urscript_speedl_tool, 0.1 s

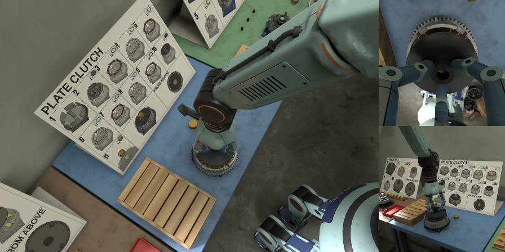R 33 650 233, 1 100 0, 88 -1 47, 27, tips 0 -21 146, 20 11 146, -19 10 146. Base. Camera 747, -5 91 41, 100 6 0

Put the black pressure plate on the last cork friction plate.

speedl(in_tool([0.000, -0.001, 0.024, 0.00, 0.00, 0.00]), a=5)
rq_move(232)
set_thumb([0.000, 0.000, 0.000])
set_index([0.000, 0.000, 0.000])
set_middle([0.000, 0.000, 0.000])
set_base([0.000, 0.000, 0.00])
